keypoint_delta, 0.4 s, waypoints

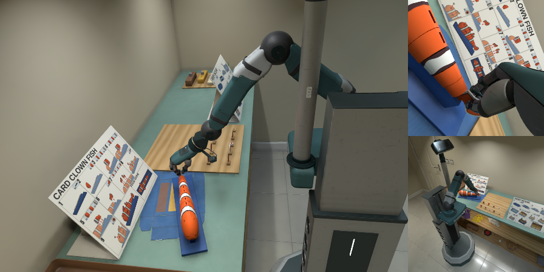R -160 728 934, -14 95 28, -97 -8 -21, 0, tips 15 40 124, 24 53 125, 7 53 125. Base. Camera 1637, -5 52 85, 100 9 0

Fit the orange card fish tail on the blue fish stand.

R500508501t501512496i499495498m499493496 B500500500
